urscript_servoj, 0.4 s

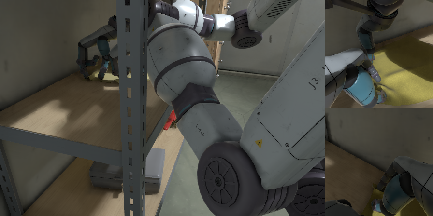R joints 67 41 -31 104 45 -63 29, 793 -197 469, -5 26 -97, 99 17 -1, 15, tips 22 33 153, 23 82 155, 8 54 92. L joints 61 1 -48 109 -5 -86 56, 662 -205 469, -1 -29 -96, -100 -2 1, 13, tips 23 -34 153, 23 -81 154, 9 -54 92. Torso joints 142. Camera 359 517 757, 22 -86 -45, -96 -27 4
servoj([1.1689, 0.7115, -0.5338, 1.8194, 0.7773, -1.1021, 0.5046]) # right
rq_move(223) # right
set_thumb([0.022, 0.033, 0.153]) # right
set_index([0.023, 0.082, 0.155]) # right
set_middle([0.008, 0.054, 0.092]) # right
servoj([1.0651, 0.0227, -0.8333, 1.9034, -0.0889, -1.4928, 0.9826]) # left
rq_move(226) # left
set_thumb([0.023, -0.034, 0.153]) # left
set_index([0.023, -0.081, 0.154]) # left
set_middle([0.009, -0.054, 0.092]) # left
set_torso([0.142])

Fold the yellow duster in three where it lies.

servoj([1.1662, 0.7136, -0.5373, 1.8139, 0.7887, -1.1023, 0.4932]) # right
rq_move(249) # right
set_thumb([0.022, 0.041, 0.152]) # right
set_index([0.024, 0.076, 0.154]) # right
set_middle([0.008, 0.053, 0.089]) # right
servoj([1.0680, 0.0236, -0.8318, 1.8883, -0.0833, -1.4838, 0.9775]) # left
rq_move(248) # left
set_thumb([0.021, -0.042, 0.152]) # left
set_index([0.023, -0.077, 0.153]) # left
set_middle([0.009, -0.054, 0.089]) # left
